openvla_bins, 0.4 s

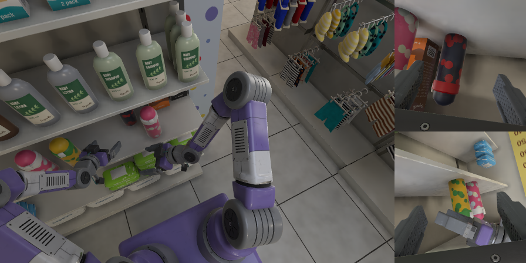R -206 120 833, -86 22 46, -7 84 -54, 94. L -385 56 865, 6 -44 89, -100 -2 6, 94. Camera 915, 0 -50 -86

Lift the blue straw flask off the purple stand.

110 150 146 136 90 170 255 133 104 143 183 131 134 255
